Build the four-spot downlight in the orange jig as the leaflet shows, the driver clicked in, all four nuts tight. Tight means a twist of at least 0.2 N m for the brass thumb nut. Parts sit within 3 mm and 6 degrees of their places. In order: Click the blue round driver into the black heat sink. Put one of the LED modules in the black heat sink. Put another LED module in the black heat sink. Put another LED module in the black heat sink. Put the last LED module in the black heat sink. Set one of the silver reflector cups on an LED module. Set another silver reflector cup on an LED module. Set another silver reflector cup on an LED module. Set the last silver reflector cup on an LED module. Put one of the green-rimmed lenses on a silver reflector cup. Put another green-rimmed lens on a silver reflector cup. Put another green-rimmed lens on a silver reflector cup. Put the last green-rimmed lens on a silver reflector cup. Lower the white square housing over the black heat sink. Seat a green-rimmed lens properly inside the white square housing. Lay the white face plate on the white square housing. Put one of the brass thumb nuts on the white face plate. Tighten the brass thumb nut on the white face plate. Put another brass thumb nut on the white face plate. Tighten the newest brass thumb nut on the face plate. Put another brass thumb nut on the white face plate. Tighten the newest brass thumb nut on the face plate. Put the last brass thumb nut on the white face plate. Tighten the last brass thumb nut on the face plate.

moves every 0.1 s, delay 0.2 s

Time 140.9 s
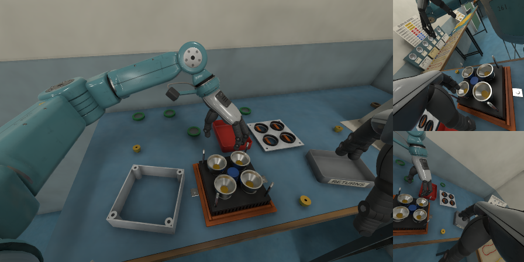C541 R553549279500600500546500589096t515488623i521606624m504606625e610522243 L519582335500600499413501549074t515498625i521409625m504409625e434549327

L478518543501495500500e498501500
L475519541501495500500
L474519537501495500500
L475521532500496501500
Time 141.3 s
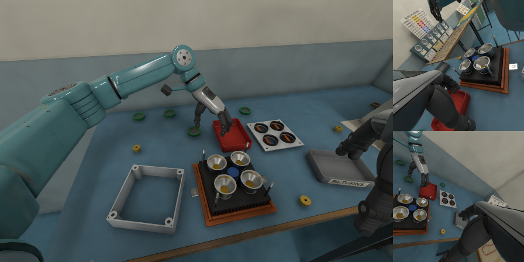C541 R553549279500600500546500589096t515488623i521606624m504606625e610522243 L511589354500600499410501543074t515498625i521409625m504409625e434551327

L479519525500497501500
L486517516501498500500
L492513509
L497508504
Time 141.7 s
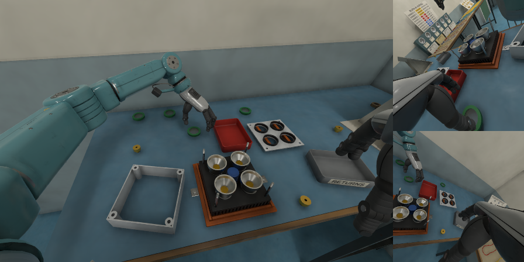C541 R553549279500600500546500589096t515488623i521606624m504606625e610522243 L501597368500600499407501537074t515498625i521409625m504409625e434553327

L500504501
hold
L500501500
hold
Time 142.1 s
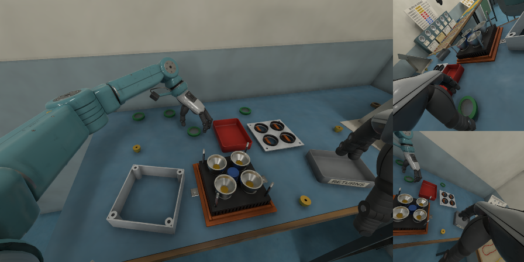C541 R553549279500600500546500589096t515488623i521606624m504606625e610522243 L499601370501600500407500536074t515498625i521409625m504409625e434555327

L500500500
L500500500
L498504501
L497509502
L498512502
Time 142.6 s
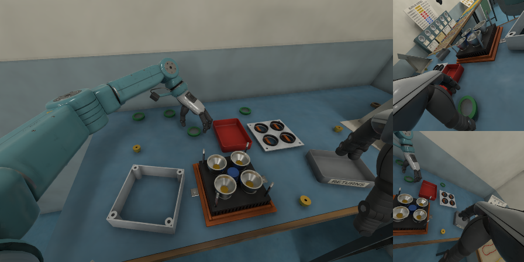C541 R553549279500600500546500589096t515488623i521606624m504606625e610522243 L499601370500600500407500536074t515498625i521409625m504409625e434555327

L500512501t500498500i500502500m500503500
L500509500t500493500i500508500m500508500
L500505500t500489500i500512500m500512500
L500502500500499500500t500489500i500511500m500512500
